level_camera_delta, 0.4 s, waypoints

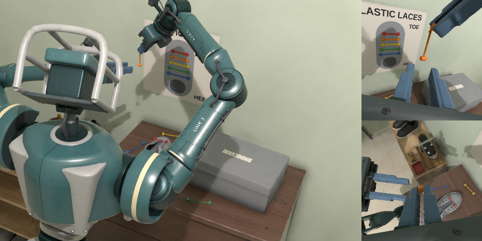R -76 644 1401, -48 79 39, 64 0 77, 8. L -128 705 1385, 82 16 54, 55 1 -84, 24. Base. Camera 1113, 4 54 84, 100 -7 0

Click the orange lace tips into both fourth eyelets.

R500500500500500500499 L492499521499552500500 B500500500
